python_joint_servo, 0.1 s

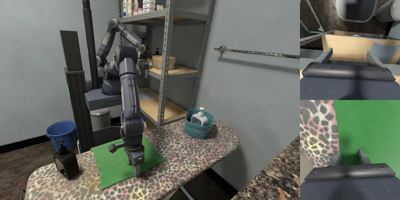R joints 99 47 -3 72 9 42 -106, -40 -710 656, 0 0 -100, 1 100 0, 55. L joints -44 38 -3 99 -16 58 51, 374 -48 892, 0 0 -100, 0 100 0, 110. Torso joints 430. Camera -237 -1126 1197, 50 77 -41, 85 -53 4
right.servo_j([1.733, 0.823, -0.054, 1.253, 0.156, 0.724, -1.854])
right.gripper.move(0.055)
left.servo_j([-0.761, 0.655, -0.046, 1.731, -0.275, 1.010, 0.898])
left.gripper.move(0.110)
torso.move(0.430)

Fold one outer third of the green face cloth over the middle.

right.servo_j([1.732, 0.827, -0.054, 1.252, 0.155, 0.720, -1.854])
